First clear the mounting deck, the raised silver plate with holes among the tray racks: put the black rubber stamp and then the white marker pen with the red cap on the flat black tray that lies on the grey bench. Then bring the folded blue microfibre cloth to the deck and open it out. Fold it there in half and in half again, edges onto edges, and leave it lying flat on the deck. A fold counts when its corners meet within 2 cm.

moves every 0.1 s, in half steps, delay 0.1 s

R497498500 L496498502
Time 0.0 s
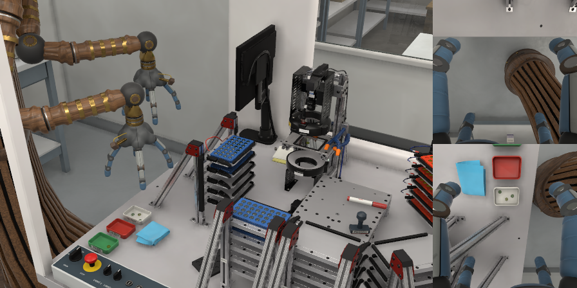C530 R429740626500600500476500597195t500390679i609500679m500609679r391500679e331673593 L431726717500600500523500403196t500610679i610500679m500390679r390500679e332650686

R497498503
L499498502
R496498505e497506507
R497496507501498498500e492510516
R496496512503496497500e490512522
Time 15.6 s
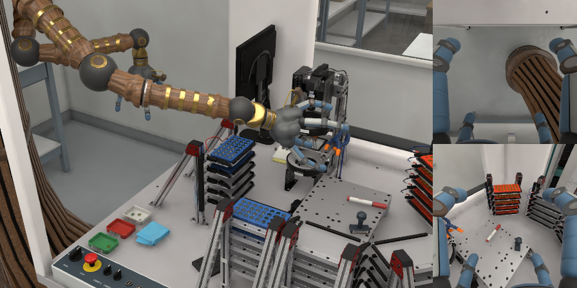C530 R579689586592538512483566427172t500404679i595500679m500595679r405500679e413634587 L422726728500600500523500403196t500610679i610500679m500390679r390500679e325653687

Rt500505500i489500500m500489500r511500500 L460500543e512456466
Rt500506500i489500500m500489500r511500500 L472500529e514462473
Rt500508500i489500500m500489500r511500500 L485498516e513476484
Rt500508500i489500500m500489500r511500500
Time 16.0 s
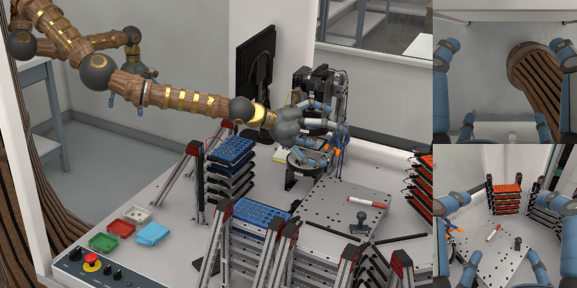C530 R579689586592538512483566427151t500411679i582500679m500582679r418500679e413634588 L414726735500600499523499403196t500610679i610500679m500390679r390500679e326646681

Rt500509500i489500500m500489500r511500500
Rt500509500i489500500m500489500r511500500
Rt500509500i488500500m500488500r512500500
Rt500509500i488500500m500488500r512500500
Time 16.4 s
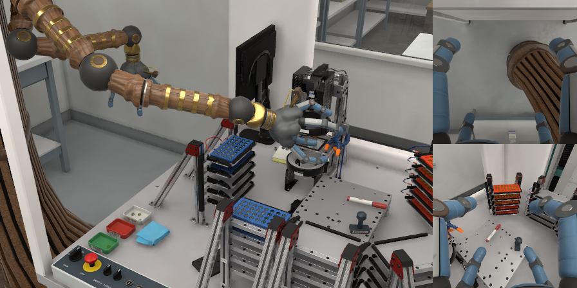C530 R579689586592538512483566427125t500423679i568500679m500568679r432500679e413634587 L414726736500600500523500403196t500610679i610500679m500390679r390500679e326645680

Rt500509500i488500500m500488500r512500500 L496500502
Rt500511500i487500500m500487500r513500500
Rt500512500i487500500m500487500r513500500 L496498502
Rt500512500i487500500m500487500r513500500
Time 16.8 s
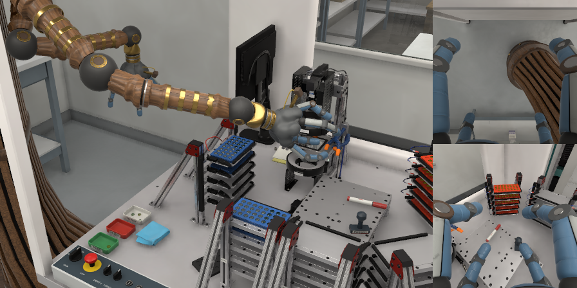C530 R579689586592538512483566427097t500436679i553500679m500553679r447500679e413634587 L414726736500600500523500403196t500610679i610500679m500390679r390500679e326645680

Rt500513500i487500500m500487500r513500500
Rt500513499i487500499m500487499r513500499
Rt500513499i494500499m500494499r506500499
Rt500513500i495500500m500495500r505500500
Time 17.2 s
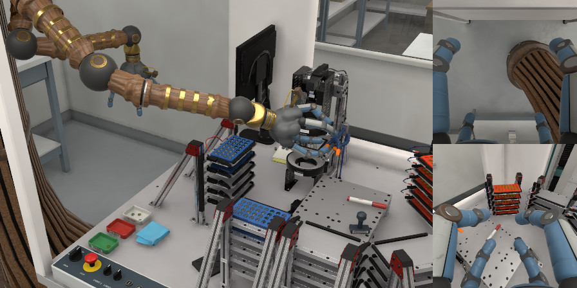C530 R579689586592538512483566427065t500453679i537500679m500537679r463500679e413634587 L414726736500600500523500403196t500610679i610500679m500390679r390500679e326644680

R493492505t500511500i497500500m500497500r503500500
Rt500504498i490500497m500490497r510500497 L497502503
Rt500501500i499500500m500499500r501500500e504512508 L497504503e504506501
Rt500503499i496500498m500496498r504500498 L496506502e504508498
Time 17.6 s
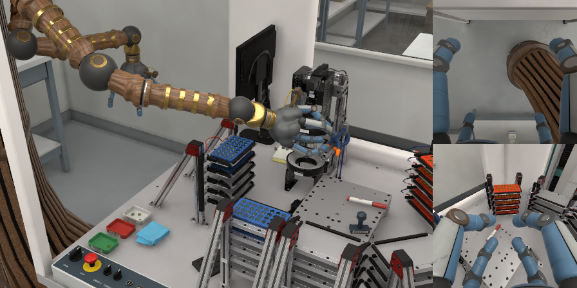C530 R579688586592538512483566427047t500464678i531500678m500531678r469500678e413634587 L414726736500600500523500403196t500610679i610500679m500390679r390500679e326645680

Rt500513496i485500493m500485493r515500493 L497510500e504510498
Rt500499501i503500501m500503501r497500501 L499512502e504512501
Rt500498502i507500503m500507503r493500503e503506497 L499512502e504514501
Re502506494 L496514502e503516500
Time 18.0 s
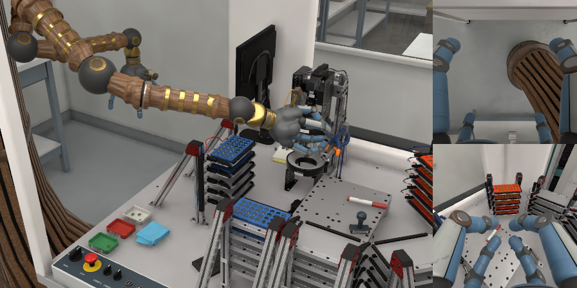C530 R579689586592538512483566427039t500468677i527500676m500527676r473500676e413636586 L414729736500600500523500403196t500610679i610500679m500390679r390500679e326647680

Re503508493 L496518502e503520500
Re503508493 L497520500e504522501
Re503510493 L499522502e504522501
Re502510491 L497524503e504524501
